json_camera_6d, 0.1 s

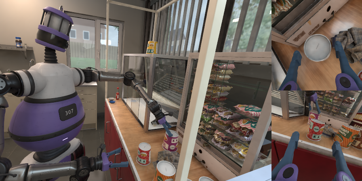R -77 379 732, 88 2 47, 45 25 -86, 100. L 247 290 929, 57 82 8, -19 23 -95, 100. Camera 1427, 8 -97 -25
{"right": {"position": [-0.077, 0.379, 0.732], "rotation": [0.134, -0.967, -0.217, 0.451, 0.254, -0.855], "gripper": 0.100}, "left": {"position": [0.247, 0.290, 0.929], "rotation": [0.799, -0.527, -0.289, -0.194, 0.230, -0.954], "gripper": 0.100}}

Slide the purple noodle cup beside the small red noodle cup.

{"right": {"position": [-0.077, 0.379, 0.732], "rotation": [0.133, -0.967, -0.217, 0.451, 0.255, -0.855], "gripper": 0.100}, "left": {"position": [0.258, 0.306, 0.930], "rotation": [0.798, -0.528, -0.290, -0.194, 0.230, -0.954], "gripper": 0.100}}
